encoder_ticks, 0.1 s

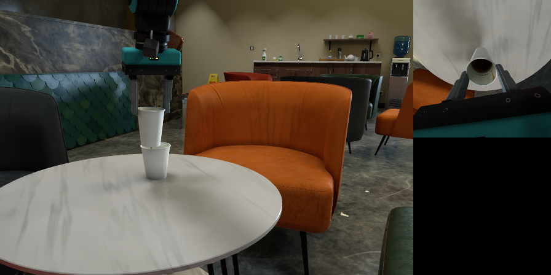R joints -2 34 76 0 59 3, 1003 40 728, 17 0 -99, 0 100 0, 56. Camera 297 189 818, 91 -36 -21, -36 -93 1
2020,2438,2918,2043,2720,2078,56

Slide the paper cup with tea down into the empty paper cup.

2031,2482,2841,2044,2750,2066,55
